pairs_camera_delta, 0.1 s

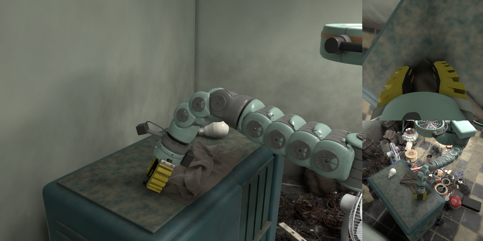R -67 146 799, -48 84 25, -10 -34 94, 40. Camera 427, 0 -94 -34

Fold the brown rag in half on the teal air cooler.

position x=+1 y=+3 z=+1 rotation rx=+0.0 ry=+0.2 rz=-0.5 grip=-9
